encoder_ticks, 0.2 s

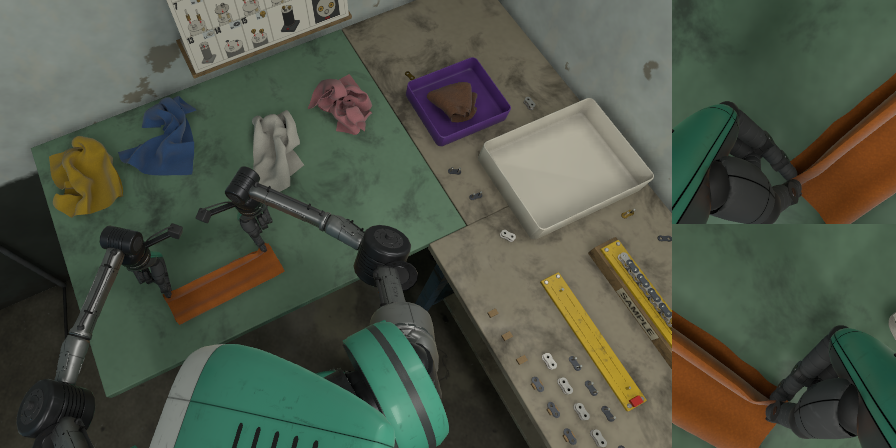R joints 58 25 -61 71 59 -94 33, 480 -127 849, -67 -5 -74, 74 6 -67, 0, tips 15 40 126, 17 53 126, 6 45 63, -11 43 56, -22 42 51. L joints 58 25 -63 73 59 -94 35, 473 116 850, -67 6 -74, -74 6 67, 0, tips 15 -39 123, 17 -54 125, 6 -45 63, -10 -43 56, -22 -42 51. Torso joints 310. Base. Camera -5 -93 2042, 35 -17 -92, -45 -89 0
2704,2332,1353,2857,2718,982,2427,0,15,40,126,17,53,126,6,45,63,-11,43,56,-22,42,51,2709,2327,1336,2873,2724,977,2449,0,15,-39,123,17,-54,125,6,-45,63,-10,-43,56,-22,-42,51,310,0,0,2048

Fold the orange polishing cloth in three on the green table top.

2701,2329,1351,2849,2713,991,2424,0,17,56,120,19,36,120,6,45,63,-11,43,56,-22,41,51,2705,2324,1334,2865,2719,986,2446,0,16,-48,120,18,-45,121,6,-45,63,-11,-43,56,-21,-42,51,310,0,0,2048
